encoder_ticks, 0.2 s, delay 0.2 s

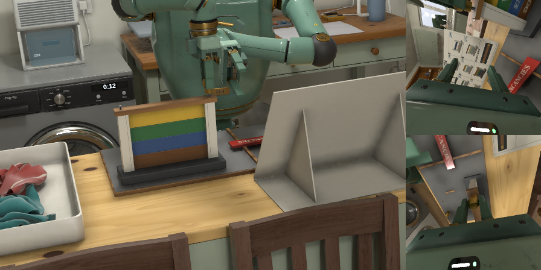R joints 109 7 -94 50 -119 117 -96, 602 -72 1091, 0 0 -100, 99 17 0, 25. L joints 73 11 -86 117 59 -154 63, 505 21 1057, 94 16 -31, -31 -5 -95, 69. Torso joints 328. Camera 2184 -195 1550, -93 6 -35, 9 99 -7
3285,2123,980,2618,695,3380,961,25,2880,2171,1073,3384,2722,293,2760,69,328

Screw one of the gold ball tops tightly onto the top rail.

3277,2124,996,2620,674,3389,1194,0,2880,2171,1073,3384,2722,292,2760,69,328
